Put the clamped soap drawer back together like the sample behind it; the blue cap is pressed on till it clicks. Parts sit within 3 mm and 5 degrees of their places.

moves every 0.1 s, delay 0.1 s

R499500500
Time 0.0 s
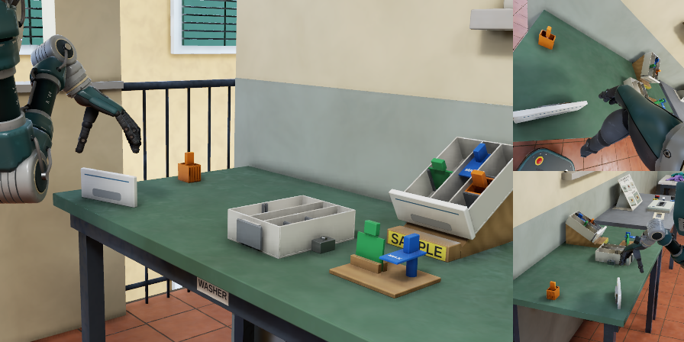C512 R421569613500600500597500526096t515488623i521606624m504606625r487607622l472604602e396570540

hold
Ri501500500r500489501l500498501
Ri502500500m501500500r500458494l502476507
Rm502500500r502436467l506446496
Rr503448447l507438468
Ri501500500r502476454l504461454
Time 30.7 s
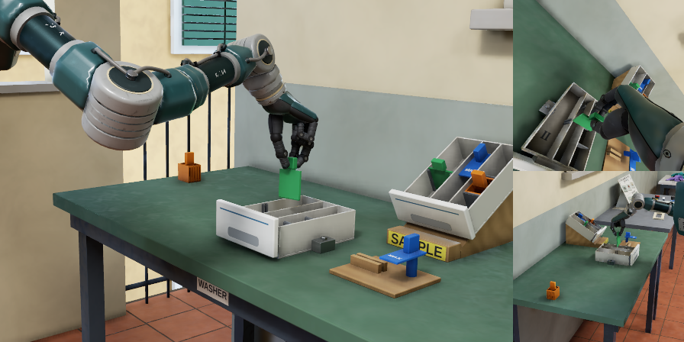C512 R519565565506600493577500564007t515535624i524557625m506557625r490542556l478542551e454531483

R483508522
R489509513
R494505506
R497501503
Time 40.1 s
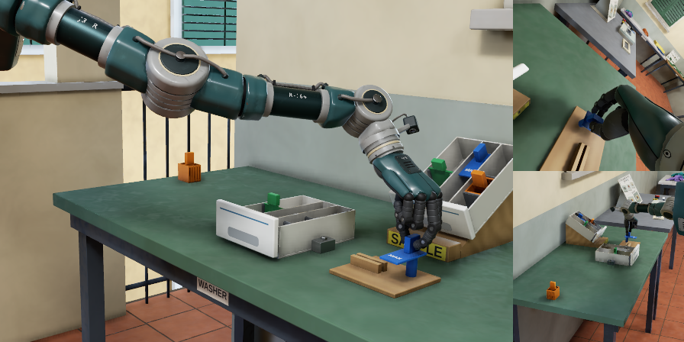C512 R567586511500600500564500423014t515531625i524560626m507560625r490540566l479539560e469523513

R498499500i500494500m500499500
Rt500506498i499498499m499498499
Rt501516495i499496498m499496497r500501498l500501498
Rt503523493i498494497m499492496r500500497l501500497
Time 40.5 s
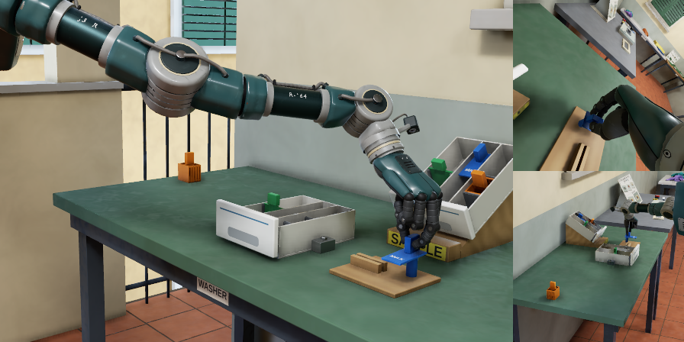C512 R567586511500600500564500423010t515531625i524555626m507557626r490540566l479539560e469523514

Rt503523492i498492496m499491495l501501497
Ri498491496r500500497l501501497
Rt503520492r500500497
R498494499l500500498
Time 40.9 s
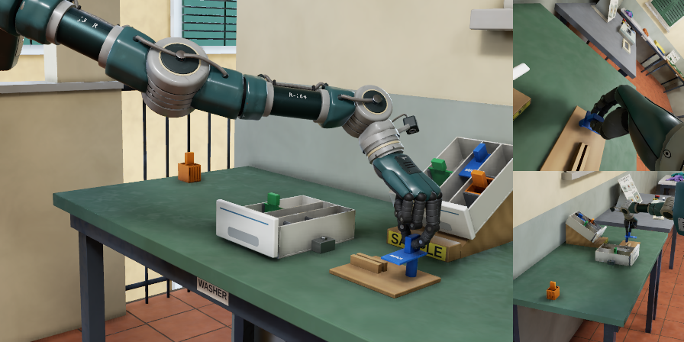C512 R567586511500600500564500423007t515534624i524556625m506557625r490540563l479539557e469523514

R498489499r500500497l500500498
R497483500
R497479500t502520493r500501497l500501498
R498475501
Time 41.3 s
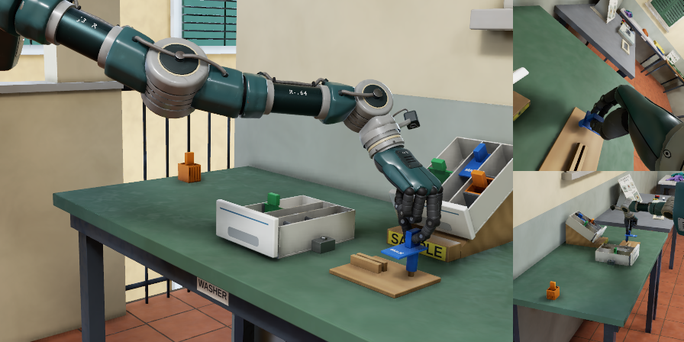C512 R567582511500600500564500423007t515535624i524556625m505556625r490540559l479540554e468523512

R497474503
R493475511i498490496r499501498l500501498e500496494
R487479521e498501496
R480486533e497506500
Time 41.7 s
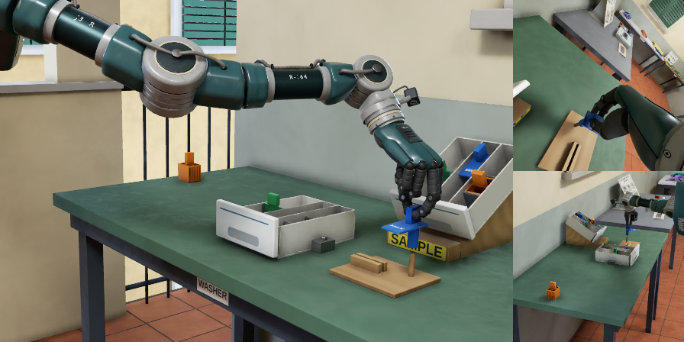C512 R566572512500600500564500423007t515535624i524556625m505556625r490541557l479541552e468523508

R475491543r500502499
R473495547
R473496546
R473498546
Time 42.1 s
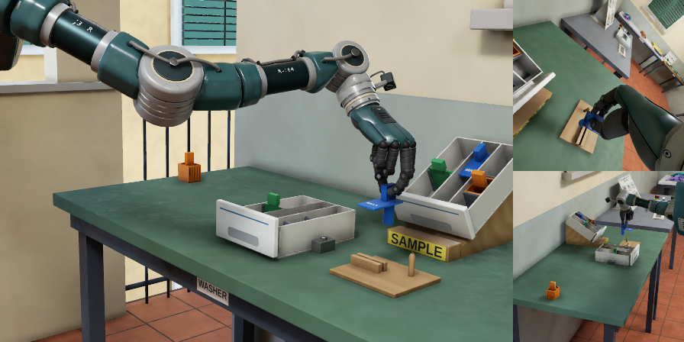C512 R558568528500600500564499423007t515535624i524556625m505556625r490543556l478542551e466527509

R474498546
R473500547
R472500547
R472501547e497504523
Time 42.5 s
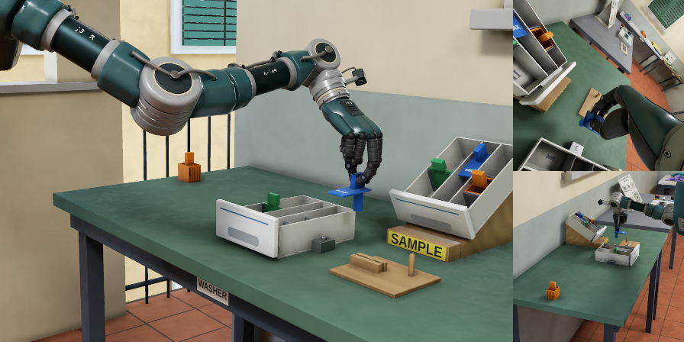C512 R549568545500600500564500423007t515535624i524556625m505556625r490543556l478542551e465531517

R473503545
R477504539
R481505533
R487506523
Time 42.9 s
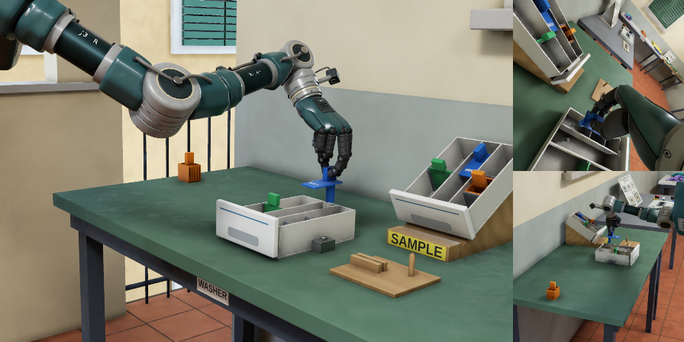C512 R537569566500600500564500423007t515535624i524556625m505556625r490543556l478542551e463534526

R491508515
R495506507
Rt501520493i498489496m500491496
hold
